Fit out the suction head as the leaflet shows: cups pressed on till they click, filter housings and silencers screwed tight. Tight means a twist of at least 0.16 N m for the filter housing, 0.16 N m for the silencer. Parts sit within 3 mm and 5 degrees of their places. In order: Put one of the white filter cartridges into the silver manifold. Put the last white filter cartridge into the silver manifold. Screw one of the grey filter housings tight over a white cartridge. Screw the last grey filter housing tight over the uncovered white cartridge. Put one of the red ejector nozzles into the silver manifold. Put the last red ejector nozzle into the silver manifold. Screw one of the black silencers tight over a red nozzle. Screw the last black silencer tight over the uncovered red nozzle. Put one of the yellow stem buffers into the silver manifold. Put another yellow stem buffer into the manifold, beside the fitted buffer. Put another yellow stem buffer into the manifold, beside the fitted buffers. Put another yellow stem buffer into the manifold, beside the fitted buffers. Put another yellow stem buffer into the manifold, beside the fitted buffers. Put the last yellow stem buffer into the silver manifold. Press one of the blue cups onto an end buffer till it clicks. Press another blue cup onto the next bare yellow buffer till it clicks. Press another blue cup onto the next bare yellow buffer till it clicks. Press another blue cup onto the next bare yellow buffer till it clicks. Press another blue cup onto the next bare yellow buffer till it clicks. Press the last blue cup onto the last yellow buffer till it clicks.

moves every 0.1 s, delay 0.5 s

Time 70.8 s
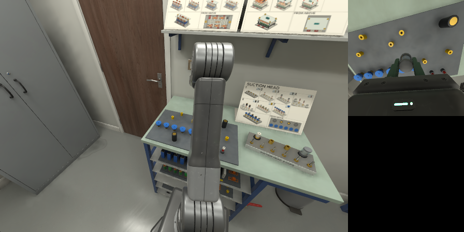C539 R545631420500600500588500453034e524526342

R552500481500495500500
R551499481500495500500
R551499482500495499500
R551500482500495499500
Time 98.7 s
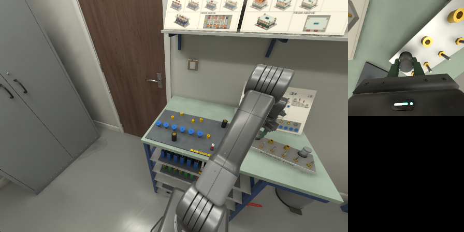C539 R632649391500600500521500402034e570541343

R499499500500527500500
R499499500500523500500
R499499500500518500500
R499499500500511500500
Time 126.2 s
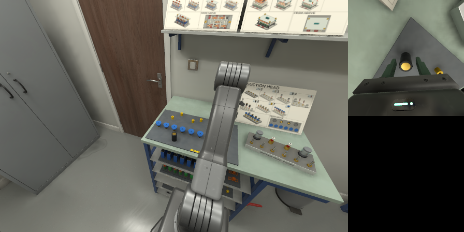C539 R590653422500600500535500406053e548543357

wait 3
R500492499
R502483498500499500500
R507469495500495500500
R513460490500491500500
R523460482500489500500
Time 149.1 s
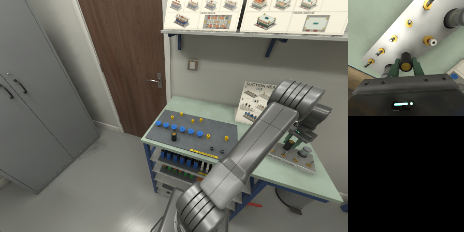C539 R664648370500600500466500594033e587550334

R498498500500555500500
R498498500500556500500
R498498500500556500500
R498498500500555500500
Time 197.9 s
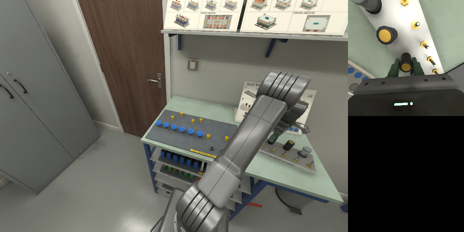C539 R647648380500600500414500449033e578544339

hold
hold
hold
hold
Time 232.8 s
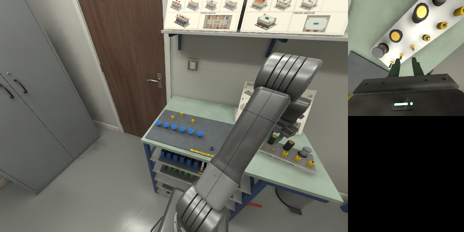C539 R632637371500600500538500407032e565530329

R454499529500499500500
R453499529
R453499528501499500500
R454499528501498501500
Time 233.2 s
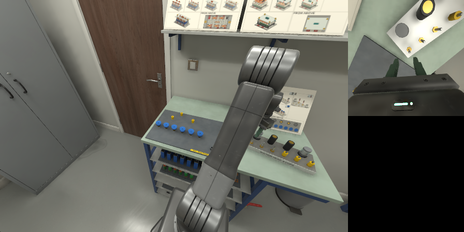C539 R612637384500600500539500408040e554527332

R454499529
R454500529
R454500529500499500500
R455501528
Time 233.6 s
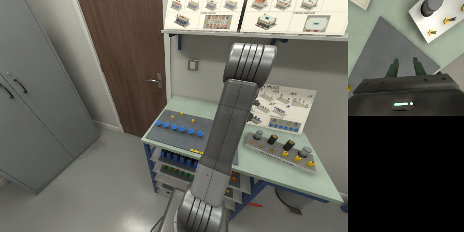C539 R592636397501600499540499409040e545526337

R455503528
R455506528501499501500
R455509528
R459515526500499500500
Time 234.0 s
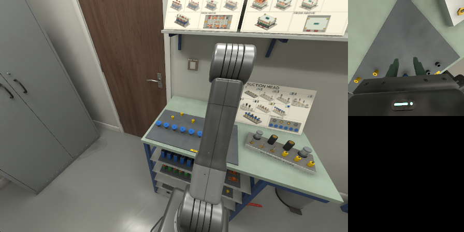C539 R572637410500600500542500409040e536527341

R464520523500499500500
R475522515
R486521508501499501500
R494517502
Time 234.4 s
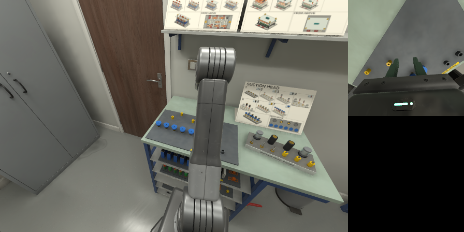C539 R552638423500600500543500410040e527530348

R498511500
R500505499
hold
hold
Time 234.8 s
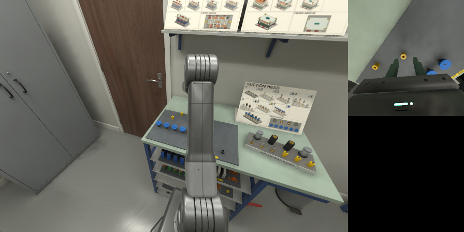C539 R537646433500600499544499410040e520537357

hold
hold
hold
R502499499
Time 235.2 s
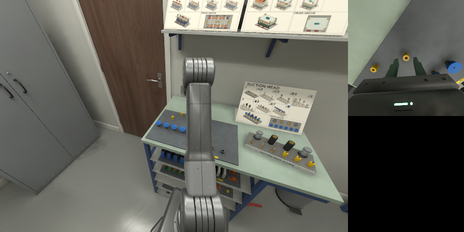C539 R535652434500600500545500411040e520540359

hold
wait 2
R500503498
R501507498
R501511499
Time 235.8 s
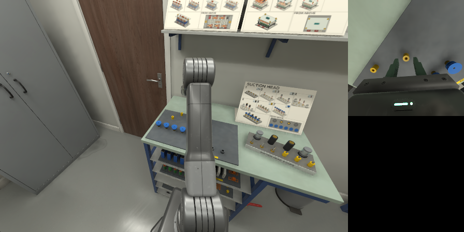C539 R535652434500600500545500411040e520540360

R500514499
R500512499
R500507499
R501503499
hold
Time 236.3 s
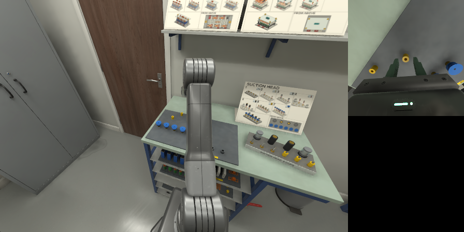C539 R535654434500600500545500411040e520540360

hold
R500499499500500500470
hold
hold
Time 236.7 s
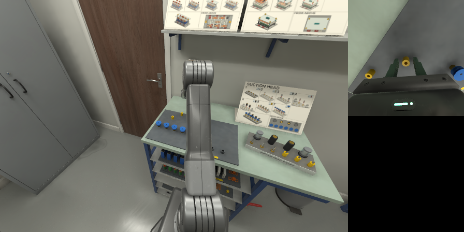C539 R535659434500600500545500411040e520543362

hold
hold
hold
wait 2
R501492498
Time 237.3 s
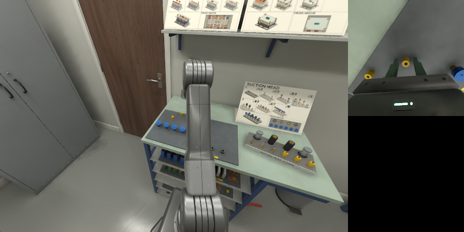C539 R535659434500600500545500411038e520543363

R502483498
R507470495
R513460491
R523459484
R532464478
R539472474
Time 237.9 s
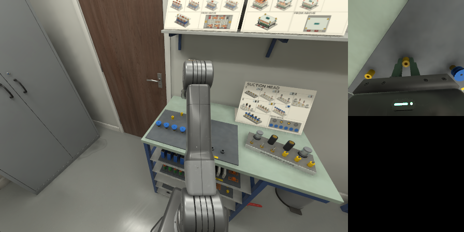C539 R536658434500600500545500411019e520542362

R543480471
R545487470
R546492470
R546495469
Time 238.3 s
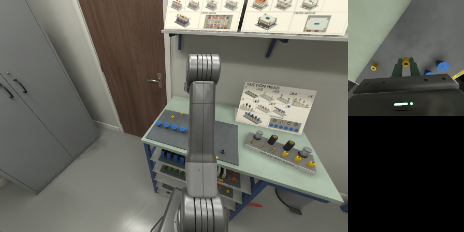C539 R541643430500600500545500411019e523535354

R546498469
R546499469
R546499469
R546499469
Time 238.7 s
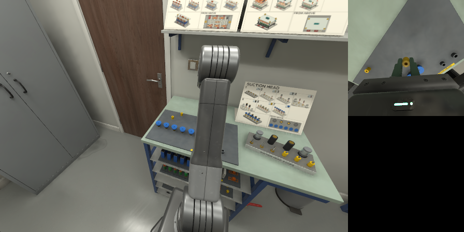C539 R559634418499600500545501411019e530528344

R546499470
R546499470
R545500470
R545500469
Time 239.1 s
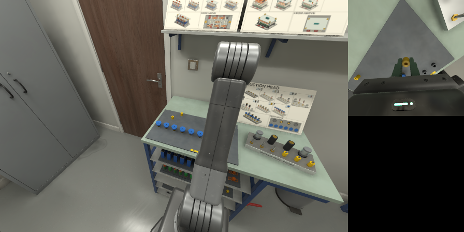C539 R580633405499600500545501411019e539525338

R545500469
R545501469
R545502470
R544503471
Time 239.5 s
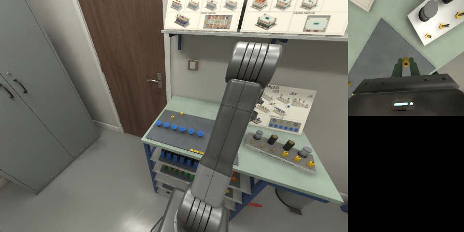C539 R597633394499600500545501411019e548525333

R541504473
R533506478
R523508483
R512508491
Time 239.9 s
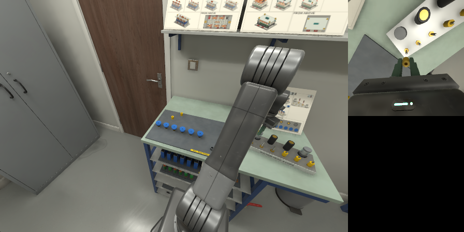C539 R620633379499600500545501411019e558527330

R504508496
hold
hold
hold
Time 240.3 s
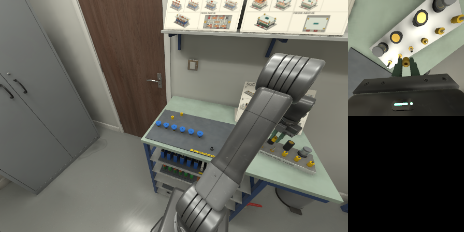C539 R638636368499600500545501411019e568531328

hold
hold
R497499500
hold
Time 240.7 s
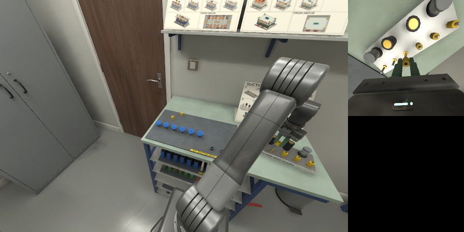C539 R641639365499600500545500411019e571533328

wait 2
R498506500
R498513500
R498517499
R499516499
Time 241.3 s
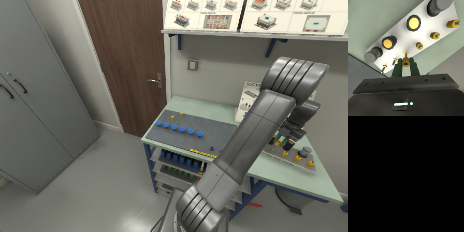C539 R641639366500600500545500411019e571533328

R499516499
R498516500
R498514499
R498511499
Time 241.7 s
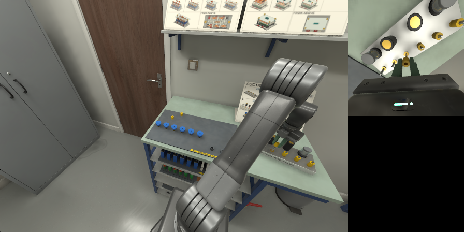C539 R641643366499600500545500411019e572534329

R498506500
hold
hold
R498501500500500500515
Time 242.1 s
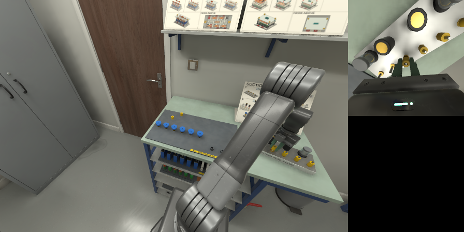C539 R641650366500600500545500411019e574536331

R498501500500500500513
hold
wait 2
R499498499
hold
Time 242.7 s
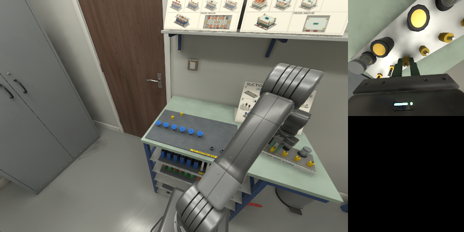C539 R641652366500600500545500411019e575538332

hold
hold
R499492500
R499483500
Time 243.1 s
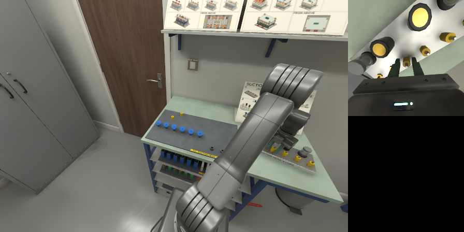C539 R641653366499600500545500411032e575538332

R498474500
R496470501
R485475509
R472482519500499500508
R462488526
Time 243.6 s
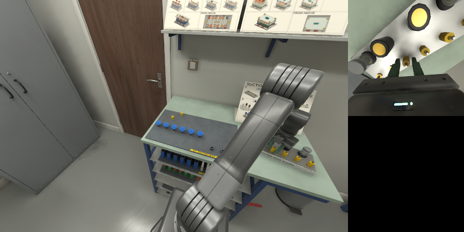C539 R641652366499600500545500411032e575537331

R456492529500499500500
R454495531500498500500
R454497532
R455498532501499500500
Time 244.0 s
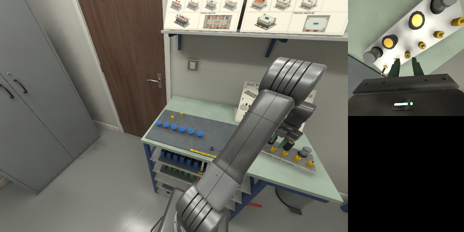C539 R638641368500600500545500411032e570533329

R454498531501499500500
R454499531500498500500
R454499531
R455499531500499501500
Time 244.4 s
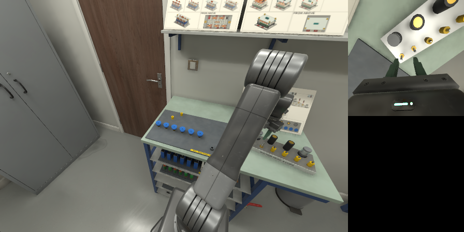C539 R623637378500600500546500411040e559529332

R455499531501498501500
R454500531
R454500531500499500500
R455499531500499500500
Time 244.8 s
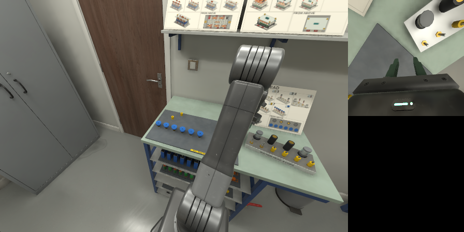C539 R601637394501600500549500413040e549527336

R455499531501498500500
R455499531
R455500531500499501500
R455500531500499501500
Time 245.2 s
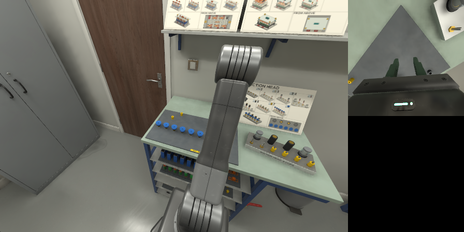C539 R584637406500600500550500414040e540528341

R455500531500498500500
R455500531
R456503531501499501500
R456506531501499501500
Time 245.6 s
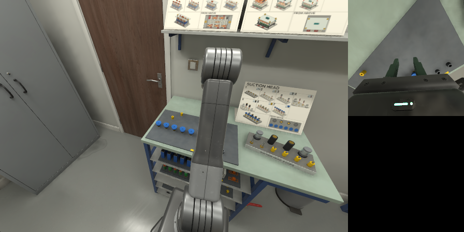C539 R561637422501600500552500415040e531531348

R457509530500498500500
R459514528
R464519525501499501500
R475522517501499501500
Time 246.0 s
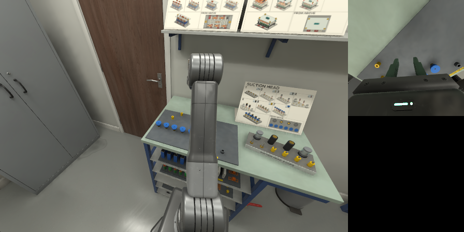C539 R542637436501600499554499416040e522536356

R486522509
R495517503
R499511500
R500505499
